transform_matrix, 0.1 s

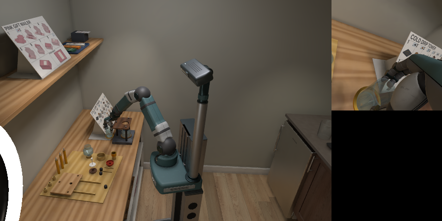R 397 -515 215, 0 0 -100, 53 -85 0, 48, tips 15 15 124, 24 77 126, 7 78 125. Base. Camera 357 1150 1252, -21 -86 -47, -98 22 4
matrix: 0.849 0.528 -0.001 0.397 0.528 -0.849 0.000 -0.515 -0.001 0.000 -1.000 0.215; gripper: 0.048; thumb: 0.015 0.015 0.124; index: 0.024 0.077 0.126; middle: 0.007 0.078 0.125
base: 0.000 0.000 0.000

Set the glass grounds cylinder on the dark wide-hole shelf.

matrix: 0.884 0.468 -0.001 0.365 0.468 -0.884 0.000 -0.553 -0.001 0.000 -1.000 0.240; gripper: 0.033; thumb: 0.016 0.035 0.121; index: 0.023 0.067 0.124; middle: 0.006 0.068 0.123
